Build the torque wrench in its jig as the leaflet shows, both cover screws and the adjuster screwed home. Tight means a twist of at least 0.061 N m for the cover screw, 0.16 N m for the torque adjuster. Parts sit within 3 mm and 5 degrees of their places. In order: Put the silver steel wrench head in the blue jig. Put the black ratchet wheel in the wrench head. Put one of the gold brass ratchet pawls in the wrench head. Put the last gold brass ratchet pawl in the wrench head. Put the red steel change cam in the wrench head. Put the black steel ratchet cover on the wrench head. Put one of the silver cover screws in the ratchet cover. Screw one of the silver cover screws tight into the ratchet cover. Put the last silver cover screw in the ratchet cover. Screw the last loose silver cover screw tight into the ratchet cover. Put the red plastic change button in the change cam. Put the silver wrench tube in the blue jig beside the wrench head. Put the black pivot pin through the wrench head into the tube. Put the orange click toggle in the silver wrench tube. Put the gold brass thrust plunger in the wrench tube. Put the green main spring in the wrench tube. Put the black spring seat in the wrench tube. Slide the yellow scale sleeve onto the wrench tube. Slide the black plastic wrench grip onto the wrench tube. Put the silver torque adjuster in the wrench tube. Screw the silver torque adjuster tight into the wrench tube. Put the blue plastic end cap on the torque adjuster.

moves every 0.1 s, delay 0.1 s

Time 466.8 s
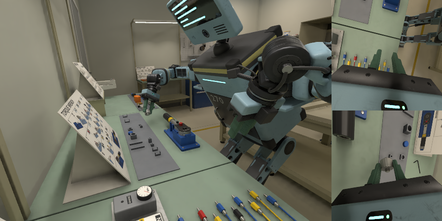C516 R468573491480583448435449444033e515521585 L545550357484589543594500535030e628517315

R519502505483499496500e534501511
R519502505484499496500e532500509 Le499502499
R520502506484498496500e531500508
R520502506483498496500
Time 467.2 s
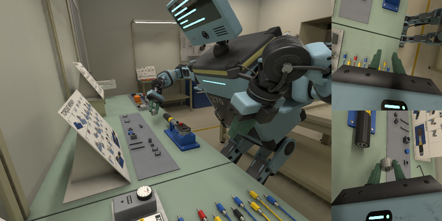C516 R476574493487568428432441457033e530522591 L545550357484589543594500535030e627518315

R520501506483498496500
R519501505484498497500
R518502502487499498500
R518505499491499498500
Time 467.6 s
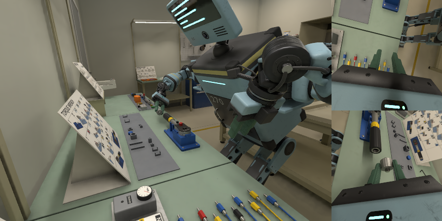C516 R485574496492549413429436470033e542523594 L545550357484589543594500535030e627518315

R515507495495499499500
R511508492
R507506492
R504503495
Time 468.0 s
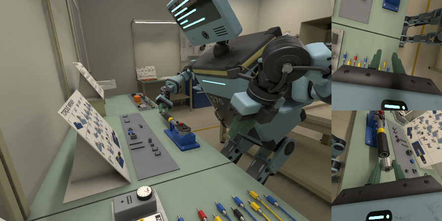C516 R491577494493544410428435474033e545524594 L545550357484589543594500535030e627518315

R502501498
hold
hold
R500499499
R501499497
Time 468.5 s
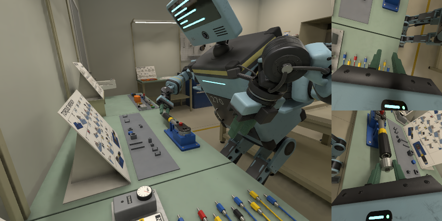C516 R491578493493544410428436474033e544524594 L545550357484589543594500535030e627518315

R501500496
R501500496
R501499497
R501499498
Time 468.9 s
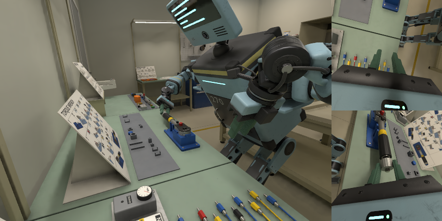C516 R492578491493544410428436474033e543524594 L545550357484589543594500535030e627518315

hold
R501500498
hold
hold
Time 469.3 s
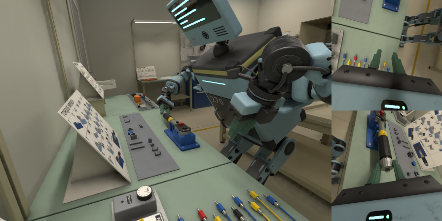C516 R492578490493544410428436474033e543524594 L545550357484589543594500535030e627518315

R500500499
hold
R501500499
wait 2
R500499499502500496500
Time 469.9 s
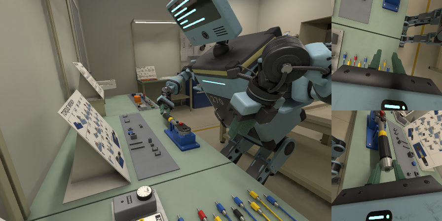C516 R492578490493544410428435474033e543524594 L545550358484589543594500535030e627518315

R500499499503500492500
R501500499504500487500
R501501499505500484500
R501500499505500483500
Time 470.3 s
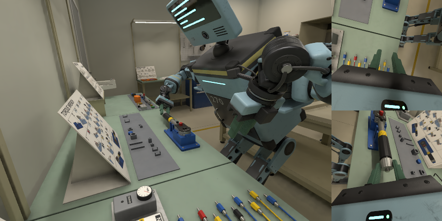C516 R493578490500549413420448471033e540522593 L545550358484589543594500535030e627518315

R501500499506500482500
R501500499506500482500
R501500499505500482500
R501500499505500482500
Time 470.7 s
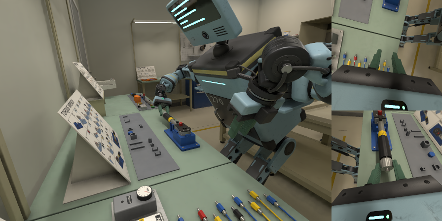C516 R493578490514556418409474467033e532521592 L545550358484589543594500535030e627518315

R500500498506500482500
R500499498506500482500
R501499498505500482500
R501499499505500482500
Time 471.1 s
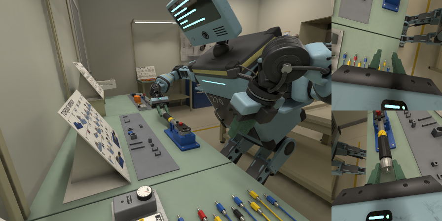C516 R493578490530558424406503466033e524523589 L545550358484589543594500535030e627518315

R501499499505500482500
R500499498505500482500
R500500498505500482500
R501500499505500482500e482501492
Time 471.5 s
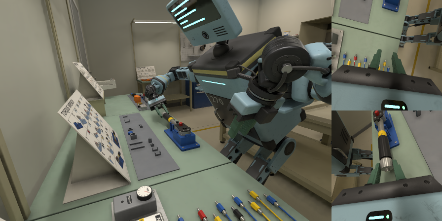C516 R493578490545555429411531467033e517525586 L545550358484589543594500535030e627518315

R501500499506501482500e483500492
R501499499506501482500
R501499498505500482500
R500499498505500483500
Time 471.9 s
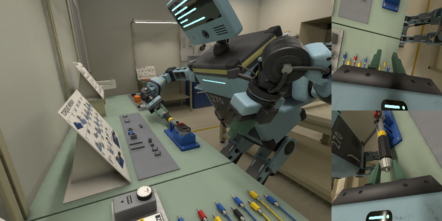C516 R493578491559547434422556472033e510526582 L545550358484589543594500535030e627517315

R501499498505501483500
R501499498505501486500
R501499498503501490500
R500500498501501494500
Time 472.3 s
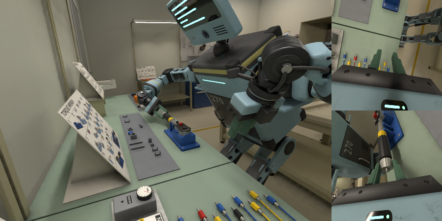C516 R493578491568539438437574477033e504528578 L545550358484589543594500535030e627517315

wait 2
R500499499
R500499500
R500499501
R500499502500500500500
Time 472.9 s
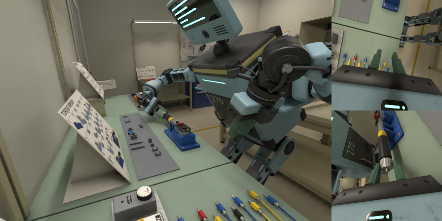C516 R493578491569537438440577478033e503528578 L545550357484589543594500535030e627517315

R499499502
hold
R499500502
hold
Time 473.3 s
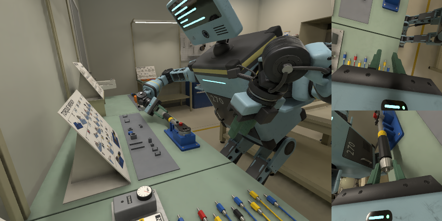C516 R493578491569537438439577478033e503528578 L545550357484589543594500535030e627517315

hold
hold
R499499502
R499499503
hold
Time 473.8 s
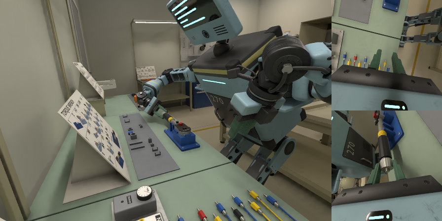C516 R493578491569537438440577478033e503528578 L545550357484589543594500535030e627517315

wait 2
R500500500
R500500499
R501500498
R501499497
R501499497
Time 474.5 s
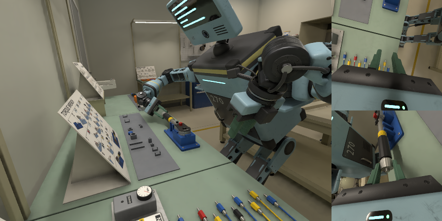C516 R493578491569537438440577478033e503528578 L545550358484589543594500535030e627517315

R501499498500500500514
R501500499500500500505
hold
hold
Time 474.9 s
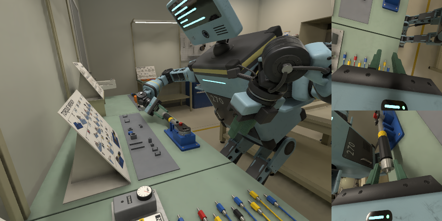C516 R494578491569537438439576478038e503528578 L545550357484589543594500535030e627517315

R500500501
hold
hold
hold
R499500500499500504504
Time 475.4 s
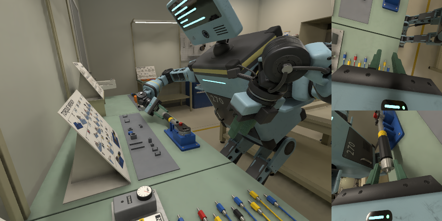C516 R494578491569537438440577478038e503528578 L545550357484589543594500535030e627517315

R499500500497500508505
R500500500496500512500
R500501500495500516500
R500500501494500517500
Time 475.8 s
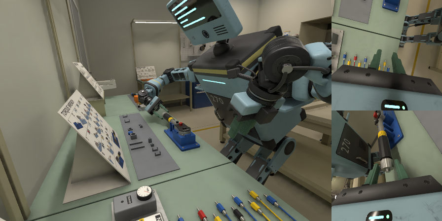C516 R493578491564543436429566474043e506527579 L545550357484589543594500535030e627517315

R499500500494500517500
R499501500495500517500
R499501500495501517500
R499500500494501517500
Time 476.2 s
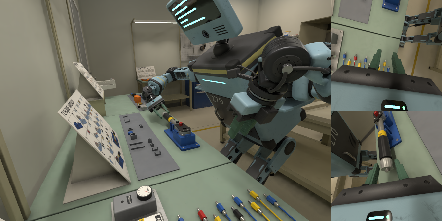C516 R493578491551552432415542469043e512525584 L545550357484589543594500535030e627517315

R500500500494500518500
R500500499495500518500
R500500499495500517500
R500500500494500517500
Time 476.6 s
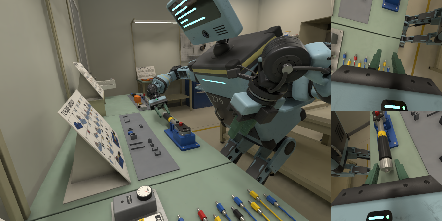C516 R493578491536557426407515466043e519523587 L545550357484589543594500535030e627517315

R500500500494500517500e518500506 Le500500499
R500500500495500517500
R499499499495500517500
R500501500494500517500
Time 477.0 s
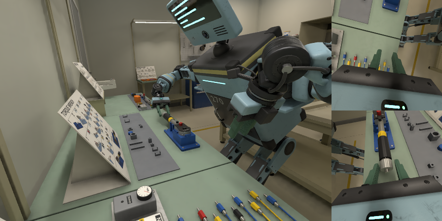C516 R493578490521557421407487466043e527522590 L545550357484589543594500535030e627518315

R500501500494500517500
R499500500495500517500
R499500500495500517500
R499500500494500517500
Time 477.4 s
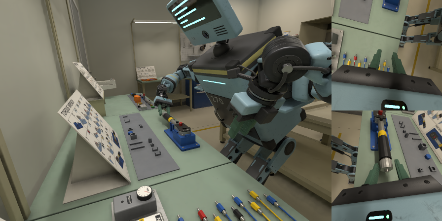C516 R493578490507553415414460468043e534521592 L545550357484589543594500535030e627517315

R499500500494500517500e517506502 Le500500499
R500499500494500518500
R500499500495500517500
R500500500496500513500
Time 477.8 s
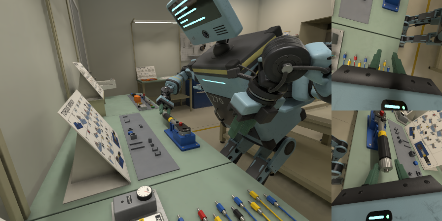C516 R492578490494544410428436474043e541523593 L545550357484589543594500535030e627517315

R500500500497500510500
hold
hold
R500500500500500500500
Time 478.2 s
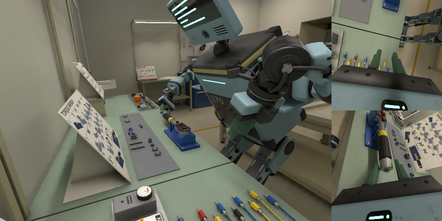C516 R492578490488539409436427476043e545526594 L545550357484589543594500535030e627518315

hold
R500500500500500500495
R500500501
R500501501500500500460
R500501501500500500462
hold
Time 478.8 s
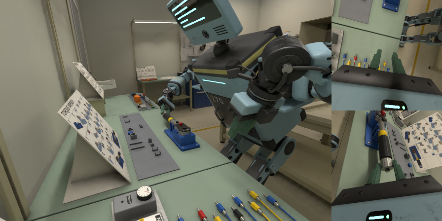C516 R492578491488539409436427477033e546526594 L545550357484589543594500535030e627518315

hold
hold
R500500500501500496500
R501500500503500492500
R501500500504500488500
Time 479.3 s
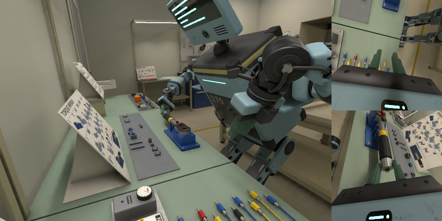C516 R492578491490541409433430476033e545525594 L545550357484589543594500535030e627518315

R501500500505500484500
R500500499505499482500
R500500499505500483500
R501500499505500483500
